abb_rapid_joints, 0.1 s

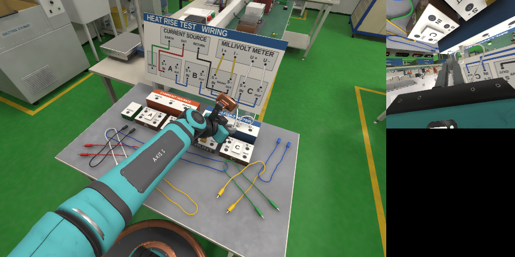R joints 13 -20 130 -60 33 75, 549 -221 946, 57 -62 -54, 73 68 -1, 12. Camera 67 -167 1484, 64 13 -76, 21 -98 2
MoveAbsJ [13.1,-20.0,130.1,-60.0,33.0,75.4], vmax, fine, tool0;
g_MoveTo 11.7;

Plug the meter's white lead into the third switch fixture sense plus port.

MoveAbsJ [11.1,-18.1,135.8,-88.9,33.0,105.2], vmax, fine, tool0;
g_MoveTo 0.0;
